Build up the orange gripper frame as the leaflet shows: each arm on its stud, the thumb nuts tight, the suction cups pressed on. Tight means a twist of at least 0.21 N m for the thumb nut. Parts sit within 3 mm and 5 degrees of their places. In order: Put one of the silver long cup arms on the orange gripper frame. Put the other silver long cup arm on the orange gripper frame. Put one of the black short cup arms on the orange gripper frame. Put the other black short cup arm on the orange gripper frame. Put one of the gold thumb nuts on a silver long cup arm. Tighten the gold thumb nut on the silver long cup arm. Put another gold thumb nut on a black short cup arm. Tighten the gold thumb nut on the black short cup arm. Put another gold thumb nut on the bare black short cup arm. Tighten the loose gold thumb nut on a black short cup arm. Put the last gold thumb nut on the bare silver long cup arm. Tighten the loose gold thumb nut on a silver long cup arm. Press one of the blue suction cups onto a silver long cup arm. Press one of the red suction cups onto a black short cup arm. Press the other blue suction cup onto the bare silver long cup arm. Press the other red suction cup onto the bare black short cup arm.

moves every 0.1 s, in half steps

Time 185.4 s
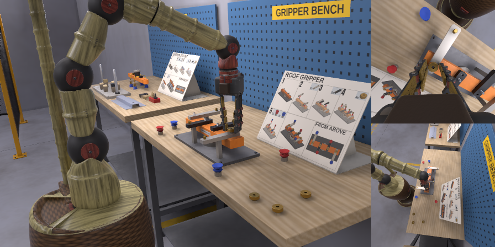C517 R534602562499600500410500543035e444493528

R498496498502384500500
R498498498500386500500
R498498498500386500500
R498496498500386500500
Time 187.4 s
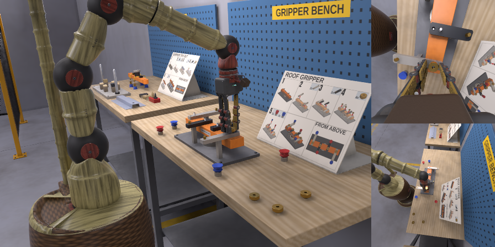C517 R534602562499600500571500570035e444493528

R498496500500428500500
R498496498500468500500
R498496498500490500500
hold
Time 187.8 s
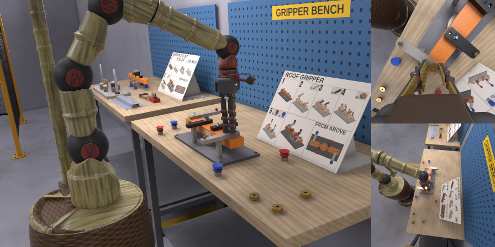C517 R534602562499600500543500590030e444493528

hold
hold
hold
hold
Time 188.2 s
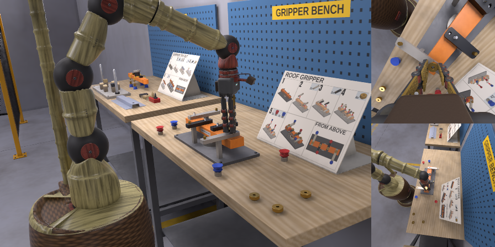C517 R534602562499600500543500590028e444493528

R499498496500548500500
R499498496500596500500
R499498496500614500500
R499498496500616500500
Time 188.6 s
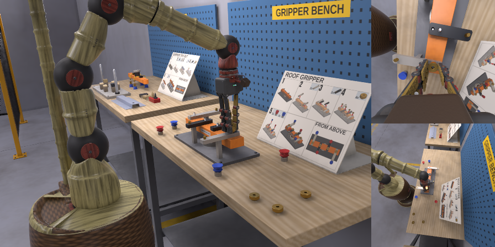C517 R534602562499600500585501553028e444493528

R497498495500616500500
R497498495500616500500
R496498497500616500500
R496498497500616500500
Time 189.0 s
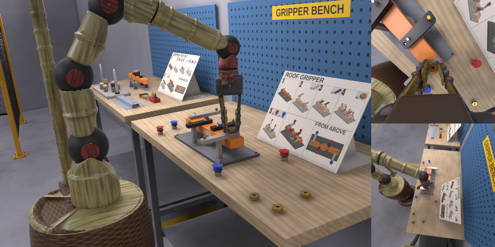C517 R534602562499600501595501469028e444493528

R496498497500616500500
R496498497500616500500
R496498497500616500500
R496498497500616500500
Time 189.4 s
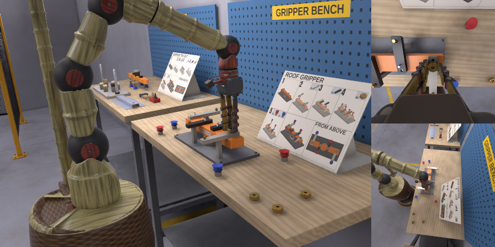C517 R534602562500600501537501407028e444493528

R496498499500616500500
R496498499500616500500
R496498499500616500500
R496498499500616502500
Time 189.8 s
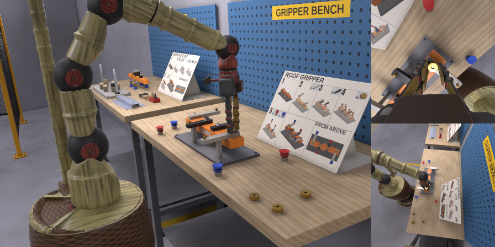C517 R534602562500600501453501412028e444493528

R496498499500616502500
R498498500500616500500
R498498500500616500500
R498498500500616500500
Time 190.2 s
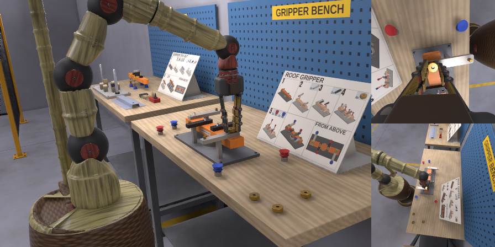C517 R534602562500600500402500480028e444493528

R498498500500614500500
R498498500500614500500
R498498500500616500500
R498498500500608500510
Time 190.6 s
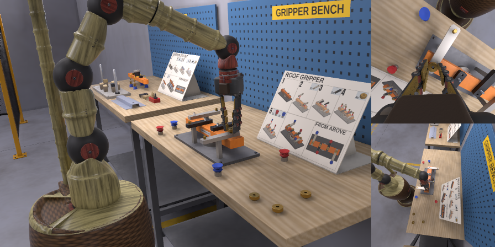C517 R534602562500600500422500562028e444493528

R500498498500572500507
R500498498500532500500
R498498498500510500500
hold
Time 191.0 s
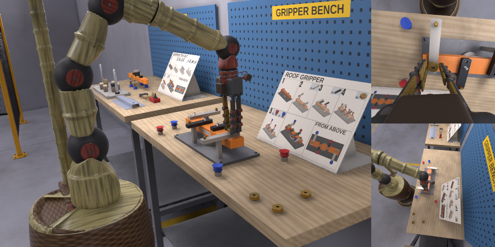C517 R534603562499600500448500585035e444493528

hold
hold
hold
hold
R500496500500452500500
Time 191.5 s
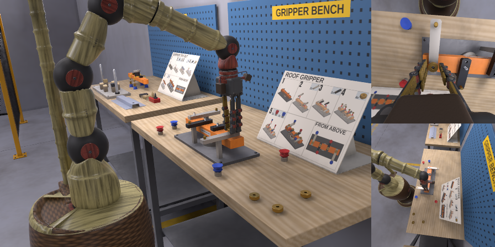C517 R534603562499600500444500583035e444493528

R502496502500404500500
R500498502502386500500
R498498500502384500500
R496496497500386500500
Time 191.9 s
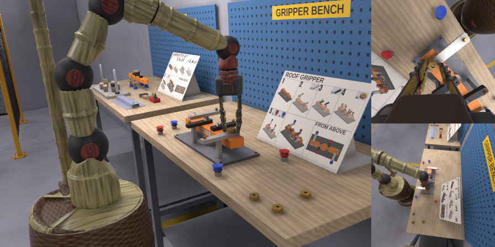C517 R534603563499600501403499522035e444493528

R496496497500386500500
R496496497500384500500
R496498497500384500500
R494498497500386500500
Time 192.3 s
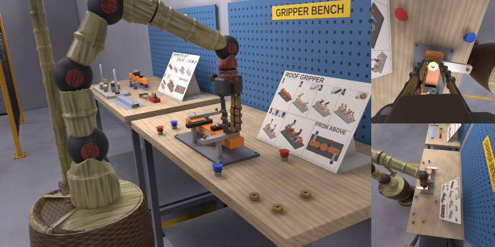C517 R533603563500600500427500431035e444493528

R497498495500386500500
R497496495500386500500
R499496494500386500500
R499496494500384500500
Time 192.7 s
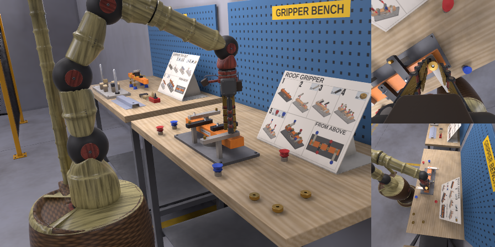C517 R533603562500600500505500400035e443492528

R499498496500384500500
R501498496500386500500
R501498496500386500500
R501496496500386500500
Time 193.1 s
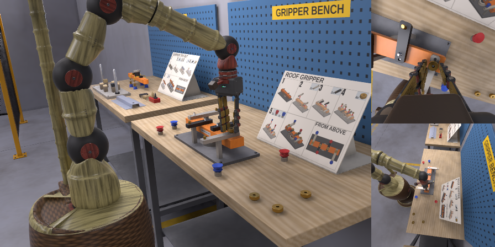C517 R533603561500600501580501440035e443493528

R501496496500384500500
R502496498500384500500
R502498498500386500500
R502498498500386500500
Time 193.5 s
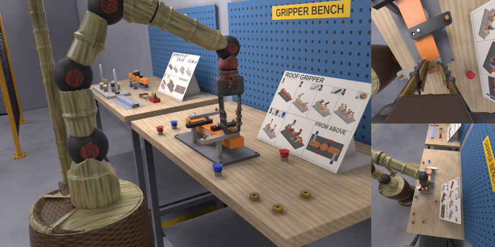C517 R534603561499600500597501523035e444493528

R500496498500386500500
R500496500500384498500
R500496500500392498479
R500498500500428500500
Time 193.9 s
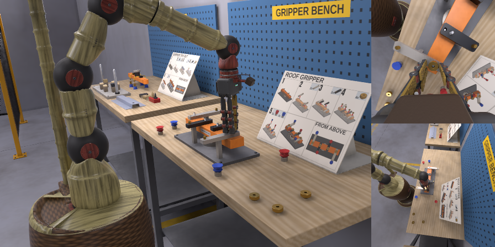C517 R534602561500600500551500586035e444493528

R500498500500468500500
R498498498500490500500
hold
hold
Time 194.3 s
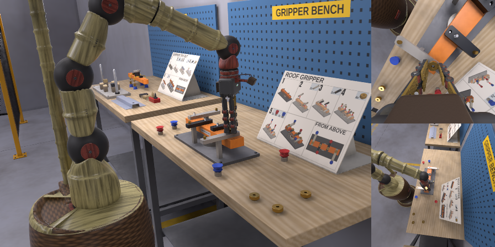C517 R534603562500600500543500590029e444493528

hold
hold
R496496497500548500500
R497496495500598500500
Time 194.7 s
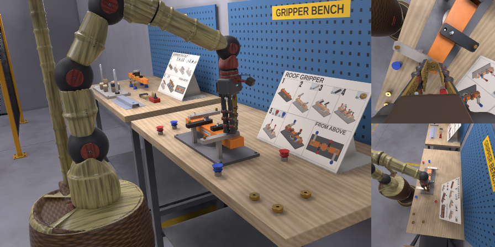C517 R534603562500600500556500583028e444493528

R495496495500614500500
R495496495500614500500
R494496497502616500500
R494496497502616500500
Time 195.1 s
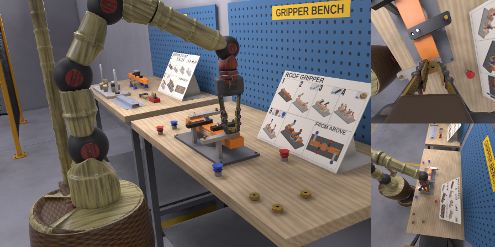C517 R534603561500600501600500500028e443493528

R494496497500616502500
R494496499500616502500
R494496499500614500500
R496496499502614500500
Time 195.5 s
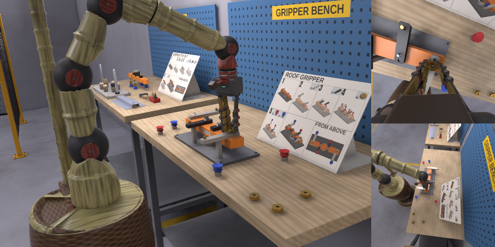C517 R533603561500600500564500423028e443492528

R496496501502616500500
R496496501502616500500
R498496502502616502500
R498496502502616502500
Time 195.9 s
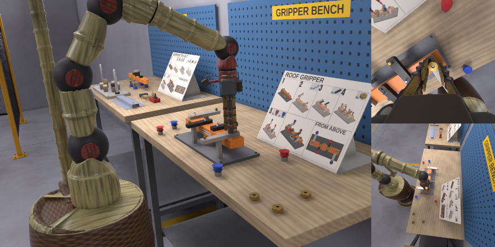C517 R533603562500600500493500400028e443493528

R498496502502616500500
R498496502500614500500
R500496500500614500500
R500496500500616500500
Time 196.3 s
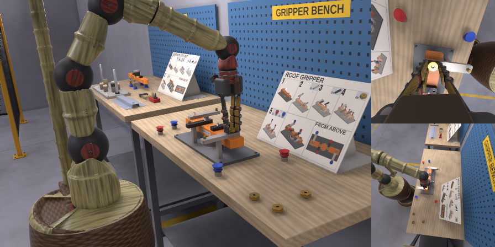C517 R533603562499600500419500441028e444493528

R500496500500616500500
R500496500500616498500
R500496498500618498500
R500496498500612500500
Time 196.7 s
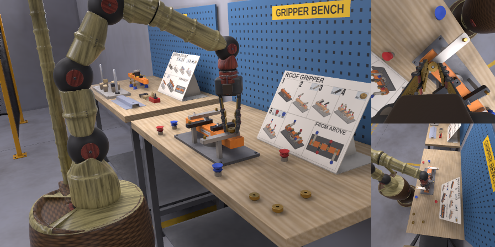C517 R534603562500600500406500534028e444493528

R502496500502574500500
R500496500500534500500
R498496500500514500500
hold
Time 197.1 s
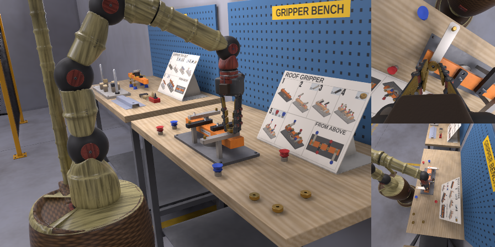C517 R534603562499600500418499557028e445493528

hold
R498496498500516500500
R498496498500532500500
R500496500500530498500
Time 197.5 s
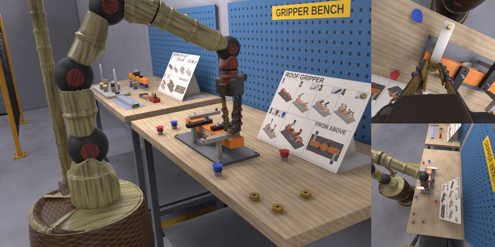C517 R534603562499600500427499568028e445493528

R502496500500520498500
hold
hold
R500496500500502500514
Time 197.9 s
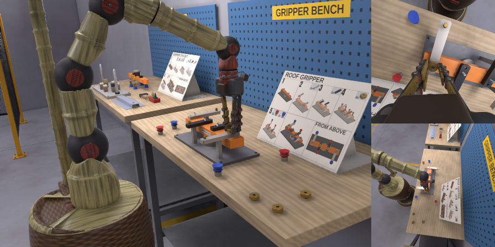C517 R534603562499600500431500572028e445493528

hold
hold
R500496500502500498500
hold
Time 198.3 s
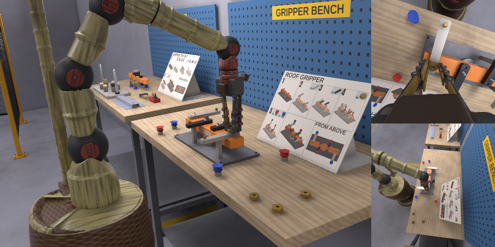C517 R534603562499600500431499573030e445493528

hold
hold
hold
R498494498
R498480498
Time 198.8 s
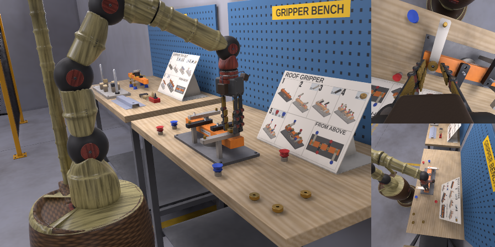C517 R534603563500600501431499573042e444493528

R500464490500496498500
R504460456502478486500
R506468420503458472500
R506480395499442457500
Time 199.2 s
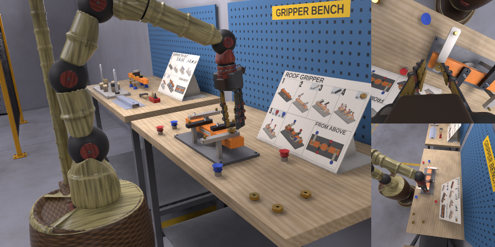C517 R535596554510599503420506560042e435490523

R509490390491432448500
R509502390479424456500
R509508390466420472500
R511516390458420487500
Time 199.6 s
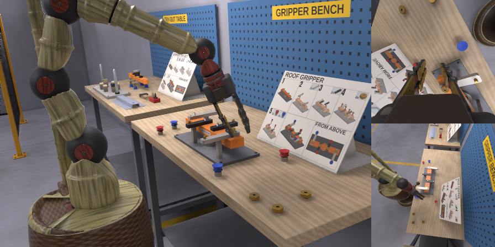C517 R536596533536593506408535516042e417490518

R509520390452418494500
R507522392453418502500
R502526395457420511500
R504532397464422522500
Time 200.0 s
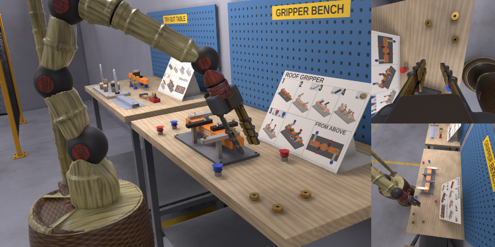C517 R539601507536593499424529442042e422490517

R503542399473426538500
R502548405484432548500
R502550421494444544500
R500544441498458532500
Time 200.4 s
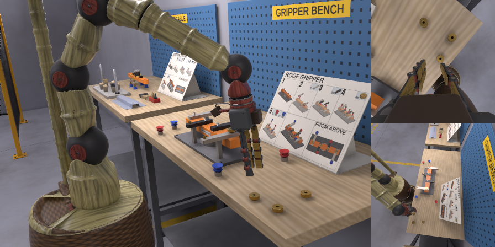C517 R540611488508600500459503409042e445494510

R496532463499474516500
R495520481499486506500
R495508493
R498502500498498500500
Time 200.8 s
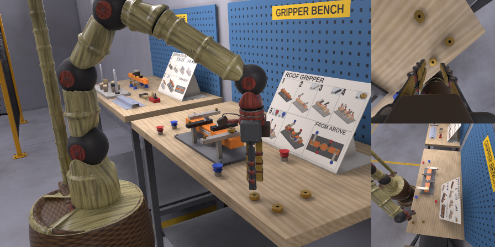C517 R540616482500600501472501404042e452496507

hold
hold
R498496500
hold
R498496502
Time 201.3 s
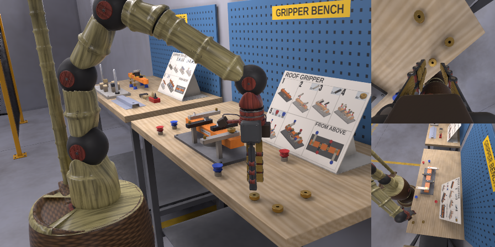C517 R540617482500600500472500404042e453496507

R497496504
hold
hold
hold
R498504502
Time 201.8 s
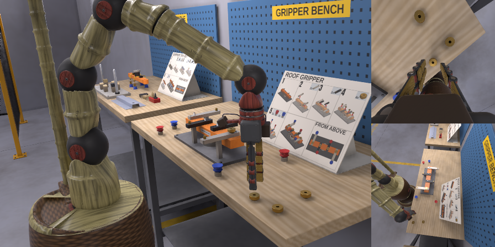C517 R540617482500600500472500404042e452496507

R496514501
R496526501
R498532500
R498530502
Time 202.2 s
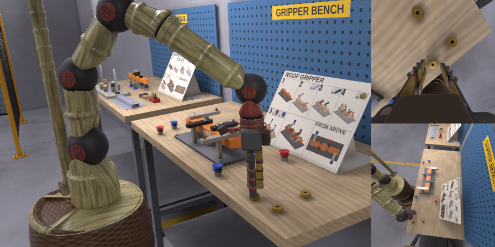C517 R540623482500600500472500404042e455498506

R496524501
R496516501
R498508500
R498502500
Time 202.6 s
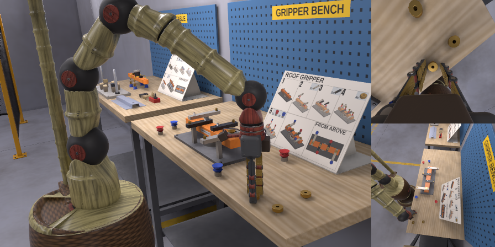C517 R540627482500600500472500404042e457499506

R498498502
R498496502500500500472
hold
hold
hold
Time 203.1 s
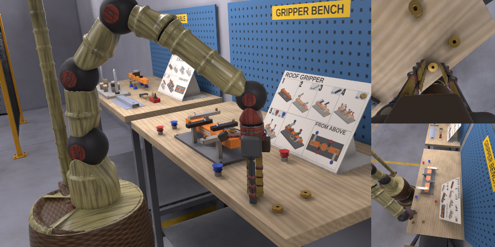C517 R540627482500600500472500404042e457499506

hold
hold
hold
hold
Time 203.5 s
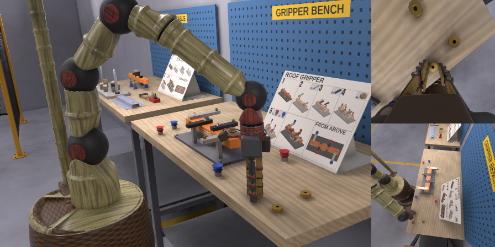C517 R540627482500600500472500404028e457499506

hold
hold
hold
R498490502
R498482502
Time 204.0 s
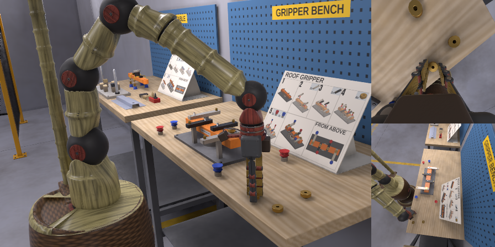C517 R540627483500600500472500404028e457499506

R498470502
R498460500
R498450500
R496448499
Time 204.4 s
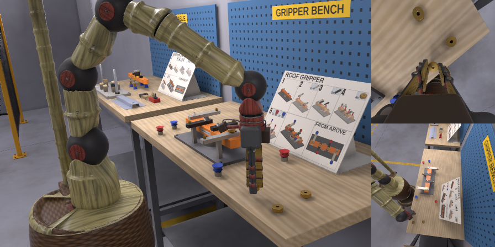C517 R540621483500600500472500404028e453497507

R498458502
R498474502
R498488502
hold
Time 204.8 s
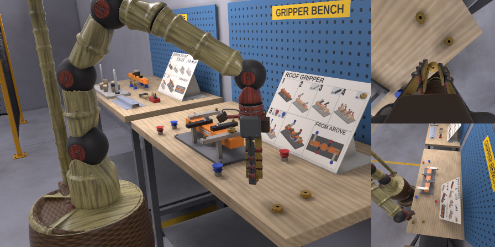C517 R540613483500600500472500404028e451496508

hold
hold
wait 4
R495492517500488500500
R491484537500472500500
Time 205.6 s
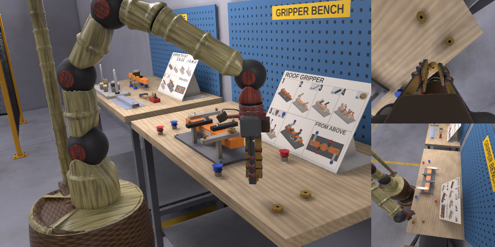C517 R540613483500600501473500404028e451495508

R487472563500446500500
R483464584500424500500
R481462596500410500500
R483464597502402500500
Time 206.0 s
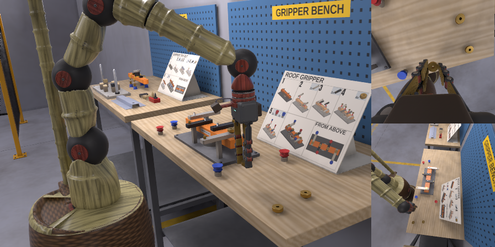C517 R536607501500600499528499404028e444493514

R484466593502398500500
R485470589502398500500
R485470587502398500500
R485472585502396502500
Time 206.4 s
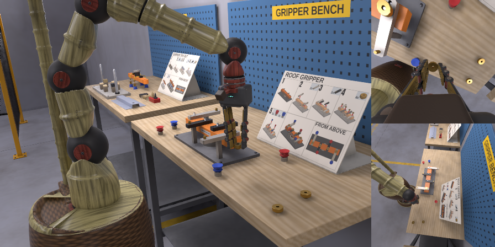C517 R533601520500600499587499451028e437491518

R484474582502396502500
R486474581502398500500
R486476581502398500500
R486478583502398500500
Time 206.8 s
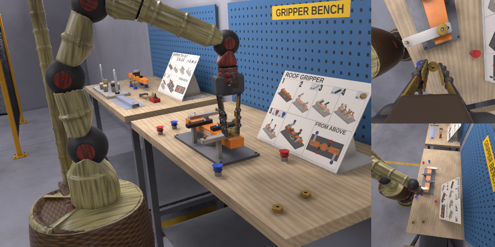C517 R530596539500600499596500526028e435490521

R485480585502398500500
R485482587502398502500
R485486589502398502500
R484490591504398501500
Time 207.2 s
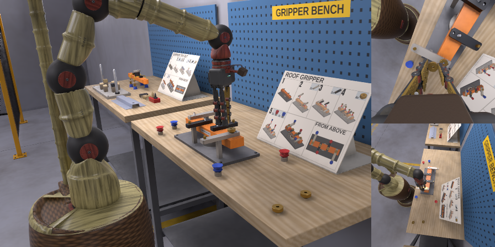C517 R527593558500600499550501587028e435490525

R484494593504402501500
R484500593502408500500
R486508583502424500500
R488516567502442500500
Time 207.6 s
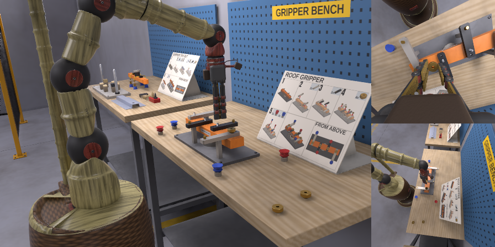C517 R524593576500600499490501600028e438491530

R492516543502460500500
R496510524502476500500
R496504510502490500500
R498500500502498500500
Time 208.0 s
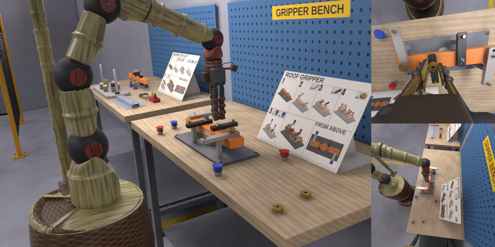C517 R523597585500600500464500593028e440492533

hold
R500496498
hold
R498500498
